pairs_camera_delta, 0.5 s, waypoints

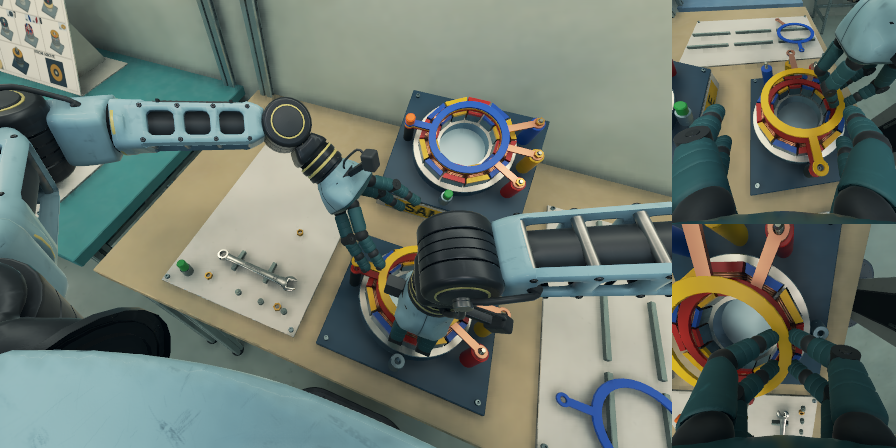R 115 144 466, 4 51 86, -38 80 -46, 7, tips 19 -12 130, 19 11 131, -19 11 130, -19 -12 131. L 84 10 496, 71 66 25, -51 72 -48, 112, tips 18 66 131, 19 -66 131, -19 -66 131, -19 66 131. Base. Camera 1449, 0 -55 -83

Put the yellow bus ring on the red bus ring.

R: position x=+0 y=+3 z=+3 rotation rx=+0.2 ry=+0.3 rz=-0.4 grip=-7 thumb thumb_x=+1 thumb_y=+17 thumb_z=-8 index index_x=-1 index_y=-28 index_z=-16 middle middle_x=-1 middle_y=-26 middle_z=-15 ring ring_x=-1 ring_y=+28 ring_z=-16 | L: position x=+0 y=+0 z=+0 rotation rx=+0.0 ry=+0.0 rz=+0.0 thumb thumb_x=+0 thumb_y=+0 thumb_z=+0 index index_x=+0 index_y=+0 index_z=+0 middle middle_x=+0 middle_y=+0 middle_z=+0 ring ring_x=+0 ring_y=+0 ring_z=+0 | base forward=+0 left=+0 turn_left=+0.0
